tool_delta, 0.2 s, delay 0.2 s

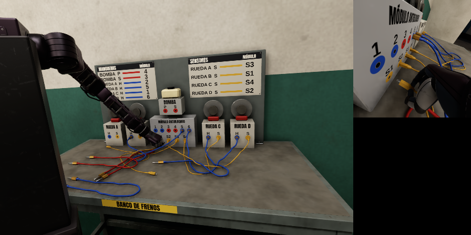R -133 401 1052, 6 92 40, 95 6 -29, 0, tips 14 29 90, 16 46 91, 6 38 53, -9 36 47, -18 35 43. Base. Camera 423, -2 22 97, 100 7 0

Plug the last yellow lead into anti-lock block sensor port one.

R506500503500501496499t501512494i502489493r500500500l501499501 B500500500
